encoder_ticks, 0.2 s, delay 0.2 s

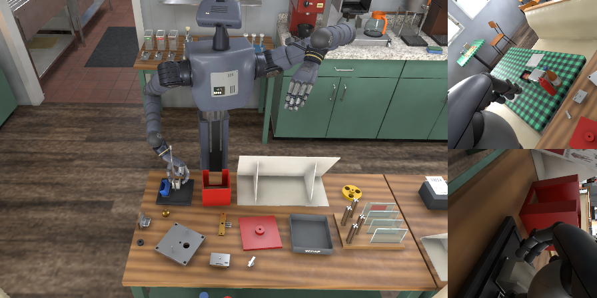R joints -52 14 16 128 64 -46 -113, 253 -259 822, 56 -15 -81, 26 97 0, 44, tips 15 18 124, 23 77 125, 6 76 125, -10 41 65, -22 40 59. L joints -36 126 67 106 121 -56 7, 489 154 1357, 12 -13 -98, -70 69 -18, 96, tips 15 12 123, 21 -106 124, 4 -106 125, -13 -107 122, -28 -104 102. Torso joints 781. Base. Camera 1408 -333 2000, -73 19 -65, 24 97 1
1456,2203,2227,3505,2782,1520,767,44,15,18,124,23,77,125,6,76,125,-10,41,65,-22,40,59,1642,3487,2815,3254,3421,1405,2128,96,15,12,123,21,-106,124,4,-106,125,-13,-107,122,-28,-104,102,781,0,0,2048

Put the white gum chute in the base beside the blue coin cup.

1407,2206,2260,3587,2780,1499,808,53,15,11,125,23,77,125,6,76,125,-10,40,66,-21,39,59,1642,3486,2815,3255,3421,1405,2127,96,15,12,123,21,-106,124,4,-106,125,-13,-107,122,-28,-104,102,781,0,0,2048
